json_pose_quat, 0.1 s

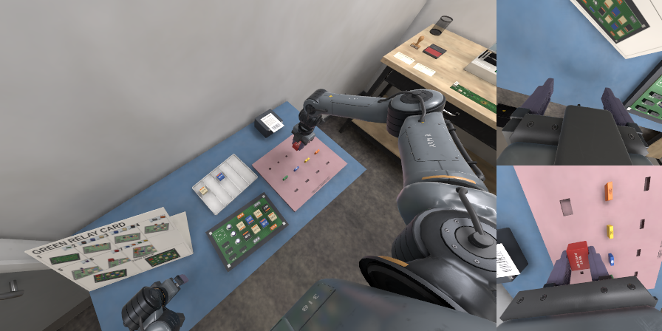R 442 -540 958, 0 -1 -100, -100 -2 0, 34. L 275 251 960, 0 0 -100, 17 -99 0, 94. Base. Camera 208 -38 1737, 34 -27 -90, -61 -79 0
{"right": {"position": [0.442, -0.540, 0.958], "rotation": [0.002, 0.713, -0.701, 0.004], "gripper": 0.034}, "left": {"position": [0.275, 0.251, 0.960], "rotation": [0.001, -0.996, -0.084, 0.000], "gripper": 0.094}, "base": [0.000, 0.000, 0.000]}

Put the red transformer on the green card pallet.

{"right": {"position": [0.431, -0.475, 0.959], "rotation": [-0.002, 0.710, -0.704, 0.000], "gripper": 0.025}, "left": {"position": [0.276, 0.250, 0.960]}}
